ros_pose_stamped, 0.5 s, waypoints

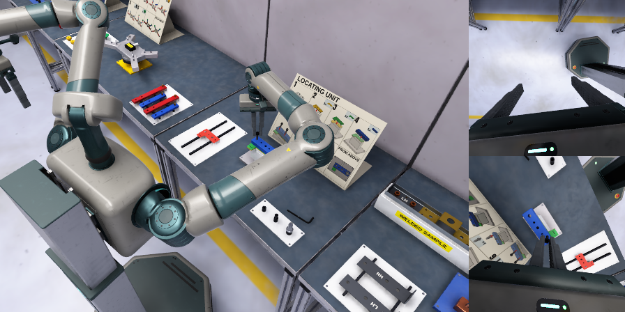R 600 -132 171, 2 -3 -100, -62 78 -4, 12. L 78 571 315, 0 0 -100, 0 -100 0, 128. Base. Camera -199 -664 1069, 53 43 -73, 63 -78 0
right_pose: {position: {x: 0.6001, y: -0.1316, z: 0.1710}, orientation: {x: -0.329, y: 0.944, z: -0.017, w: 0.006}}
right_gripper: {position: 0.0122}
left_pose: {position: {x: 0.0781, y: 0.5714, z: 0.3151}, orientation: {x: 1.000, y: 0.000, z: -0.001, w: 0.001}}
left_gripper: {position: 0.1280}
base: {forward: 0.0000, left: 0.0000, turn_left: 0.000}

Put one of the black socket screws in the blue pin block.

right_pose: {position: {x: 0.6182, y: -0.1155, z: 0.1663}, orientation: {x: -0.406, y: 0.913, z: -0.021, w: 0.008}}
right_gripper: {position: 0.0000}
left_pose: {position: {x: 0.0778, y: 0.5713, z: 0.3154}, orientation: {x: 1.000, y: 0.000, z: -0.001, w: 0.001}}
